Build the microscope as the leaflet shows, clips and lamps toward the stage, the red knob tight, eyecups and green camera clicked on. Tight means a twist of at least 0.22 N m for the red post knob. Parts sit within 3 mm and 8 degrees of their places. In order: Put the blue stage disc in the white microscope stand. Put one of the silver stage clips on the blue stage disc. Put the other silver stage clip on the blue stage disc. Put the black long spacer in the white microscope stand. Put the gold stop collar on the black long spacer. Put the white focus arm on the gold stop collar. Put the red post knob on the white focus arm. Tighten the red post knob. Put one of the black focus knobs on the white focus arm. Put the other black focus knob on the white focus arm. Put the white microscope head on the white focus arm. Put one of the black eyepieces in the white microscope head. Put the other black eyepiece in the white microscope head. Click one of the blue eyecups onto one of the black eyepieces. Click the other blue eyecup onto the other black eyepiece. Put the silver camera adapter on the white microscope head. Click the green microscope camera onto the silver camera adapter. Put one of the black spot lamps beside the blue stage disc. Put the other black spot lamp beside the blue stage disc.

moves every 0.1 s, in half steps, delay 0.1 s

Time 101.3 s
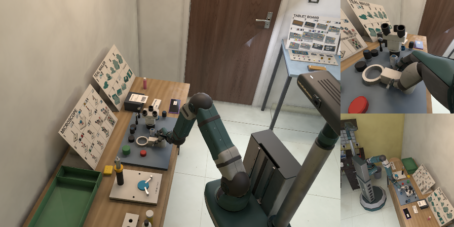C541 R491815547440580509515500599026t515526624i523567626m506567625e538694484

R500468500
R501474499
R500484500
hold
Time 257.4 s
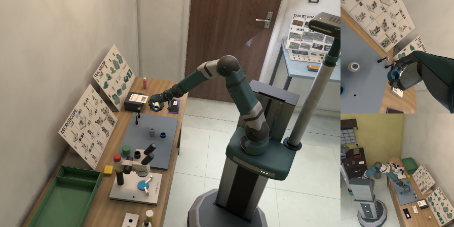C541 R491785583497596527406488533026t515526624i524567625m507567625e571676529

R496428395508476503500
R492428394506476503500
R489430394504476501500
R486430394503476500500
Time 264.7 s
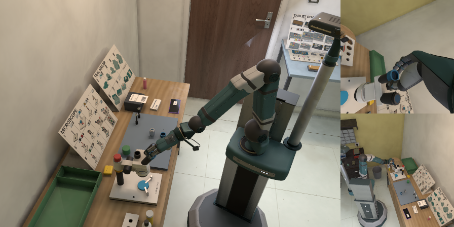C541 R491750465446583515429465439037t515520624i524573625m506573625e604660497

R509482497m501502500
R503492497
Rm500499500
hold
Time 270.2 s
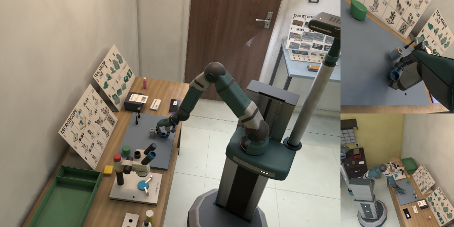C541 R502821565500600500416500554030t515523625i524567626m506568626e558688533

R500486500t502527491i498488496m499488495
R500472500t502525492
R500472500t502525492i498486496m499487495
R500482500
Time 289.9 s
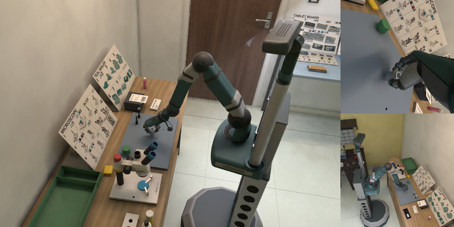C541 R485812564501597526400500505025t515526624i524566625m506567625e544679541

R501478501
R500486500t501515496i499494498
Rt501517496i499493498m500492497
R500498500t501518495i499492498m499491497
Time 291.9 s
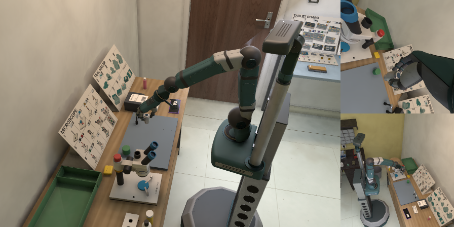C541 R479745521493596526406503465024t515527624i524565625m506567625e591660521

R482426389496478499500
R481444379497476500500
R482462372497474500500
R482486372496476501500
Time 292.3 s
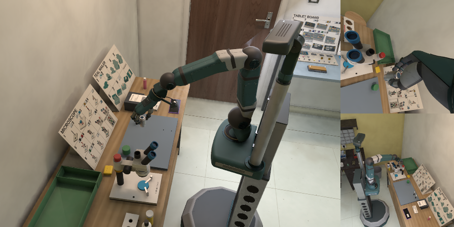C541 R476733500490597524413503451024t515527624i524565625m505567625e590660520

R483508380497478503500
R487534404497482503500
R491554431497488503500
R498560460499494501500
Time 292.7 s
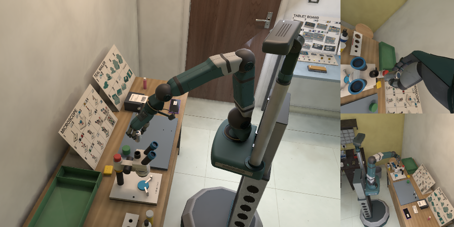C541 R472737478485597521421501439024t515527624i524565625m505567625e582660517

R499554482
R502540493
R501524496
R501512499
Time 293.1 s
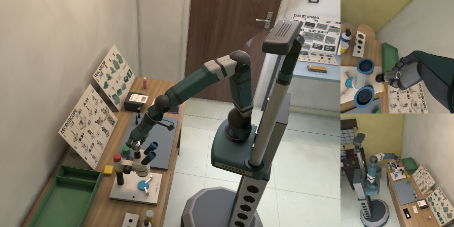C541 R472747475484597520422500437024t515527624i524565625m505567625e577662514

hold
hold
hold
R500506500499502501500
R500512500496504501500
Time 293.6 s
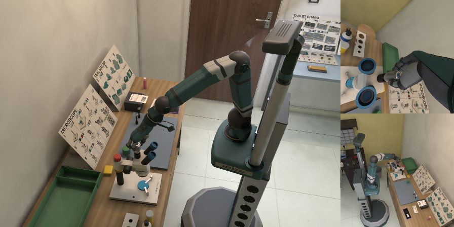C541 R472748475484597520422500437024t515527624i524565625m505567625e577662514

R500514500
R500512500
R500508500
hold
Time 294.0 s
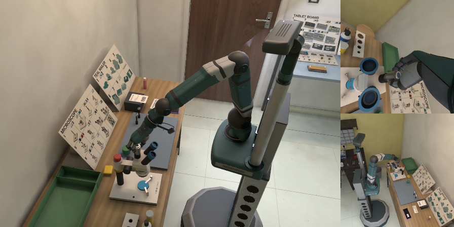C541 R472751475484597518421499439024t515527624i524565625m505567625e576662514

hold
hold
R500514500t500517495i499492497
R500526500
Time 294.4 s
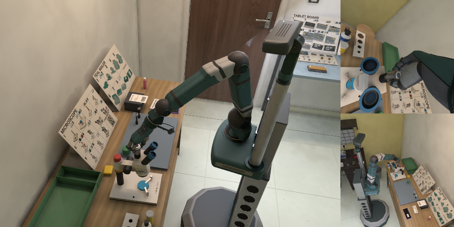C541 R472752475484597518421499439024t515527624i524565625m505567625e576662514

R500520500
hold
hold
hold
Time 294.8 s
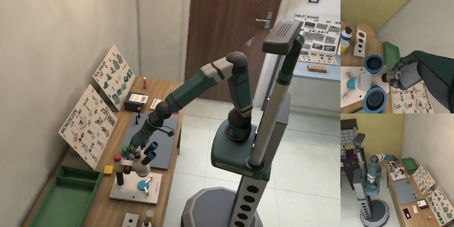C541 R472755475484597518421499439024t515527624i524565625m505567625e574662513

Rt501513497i499495499m500493498
R500498500t500504499i500498499m500497499
Rt500499500i500501500m500501500
R500494500t500497500i500503500m500503500
R500476500t500496500i500505500m500505500
R500458500t500490500i500510501m500510500
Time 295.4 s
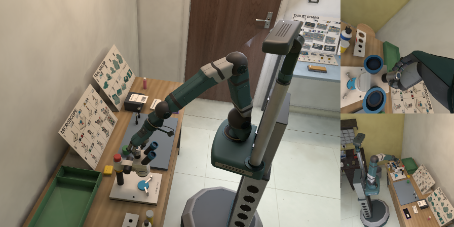C541 R472755475484597518421499439028t515524624i524566625m505569626e574662513

R500460500t500492500m501507500
R500474500t501496500
R500488500
hold
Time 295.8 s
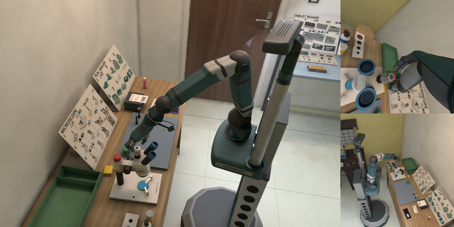C541 R472747475484597518421499439045t515516624i524576626m506577626e577662514

hold
R496474513501502499500t500496500i500505500m500504500
R490452530501506499500t500492500i500508500m500508500
R479460559501512496500t500493500
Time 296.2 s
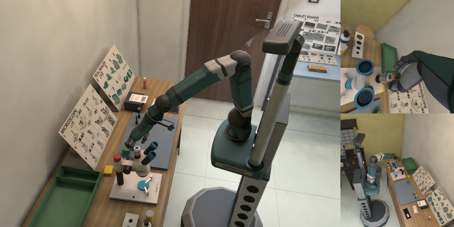C541 R472745476485597519421499439047t515516624i524577626m506578626e578661515

R468480587503518494500
R459514601504520493500
R457546605504520493500
R460574600503520494500
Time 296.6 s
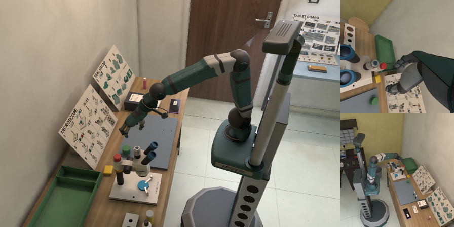C541 R466741492491597522414503449060t515509624i524584626m506585626e576662517

R465590590501518496500
R468600582501516499500
R472604575499518501500
R473608570499518504500
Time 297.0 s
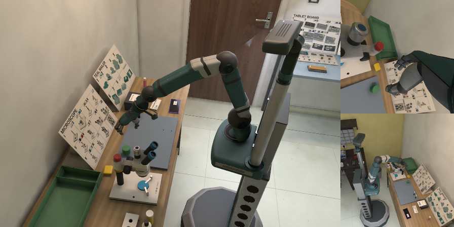C541 R458759511498597524408507462060t515509624i524584626m506585626e563666518

R476610568497518506500
R479612562497518506500
R482610553498514507500
R487600538498510507500
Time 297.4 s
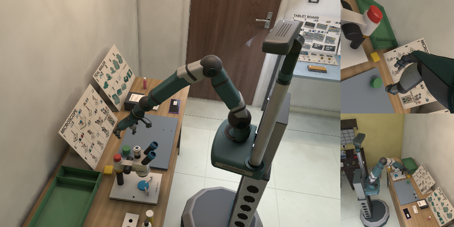C541 R452782524498598521403504475060t515509624i524584626m506585626e548673522

R493590527499508504500
R497574514500504503500
R500558506
R501538501
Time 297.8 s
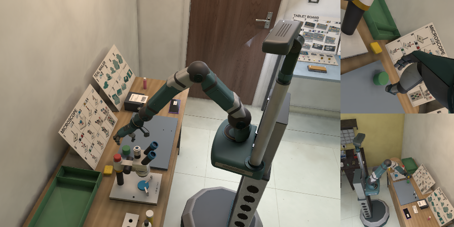C541 R450802530497598520402501480060t515509624i524584626m506585626e537683525

R501522501
R500512500
R500504500
hold
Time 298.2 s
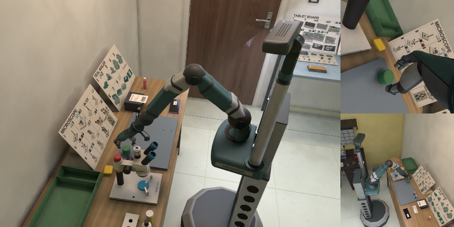C541 R450808530496598520402500480060t515509624i524584626m506585626e533686525

hold
hold
R500522500
R500542500
R500544500
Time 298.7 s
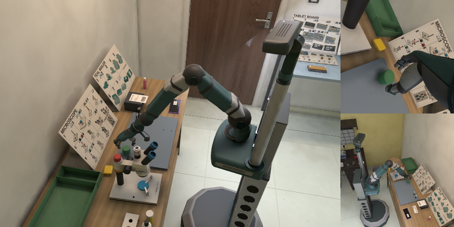C541 R450810530496598521402500480060t515509624i524584626m506585626e532687525

R500532500
R500514500
R500504500
hold
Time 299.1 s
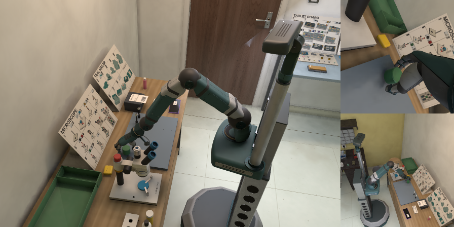C541 R450817530496598521402500480060t515509624i524584626m506585626e529691526

hold
Rt500507500i500496500m500495500
hold
Rt500506500i500496500m500495500
Rt500504500i500495500m500494500
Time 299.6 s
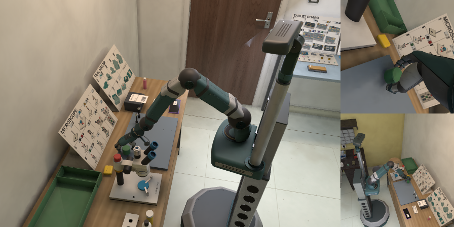C541 R450817530496598521402500480052t515514624i524581626m506581626e529691526

Rt500504500i500494500m500494500
Ri500494500m500494500
Rt500504500i500493500m500494500
Ri499497499m500497499
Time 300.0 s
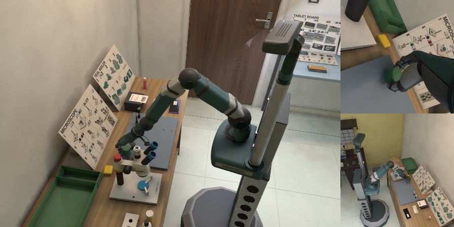C541 R450817530496598521402500480042t515518625i524575626m506575626e529691526

Rt501514497i499493498m500494497
Rt502525494i498489497m500490496
Rt502527493i499488497m499489496
Rt502527493i498486497m499487496
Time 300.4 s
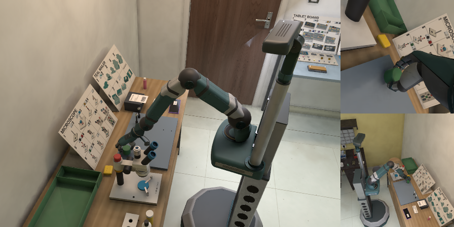C541 R450817530496598521402500480039t515519624i524573625m507573625e529691526

R500496500
R500484500
R500472500i499486497
R500472500
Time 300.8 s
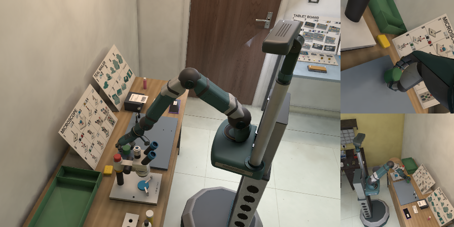C541 R450816530496598521402500480038t515519624i523573625m506573625e529690525

R500480500
hold
hold
hold
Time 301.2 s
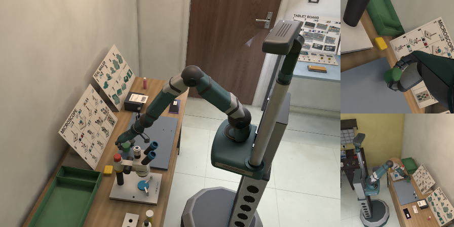C541 R450811530496598520402500480038t515519624i524573625m506573625e532688525

R500498500
hold
hold
R501498501
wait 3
R501460496
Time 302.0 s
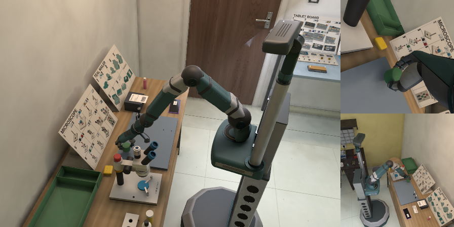C541 R450811531496598521402500480038t515519624i524573625m506573625e532688525

R504416487500498500500
R512390475500494497500
R516384465501490496500
R518382458503486494500
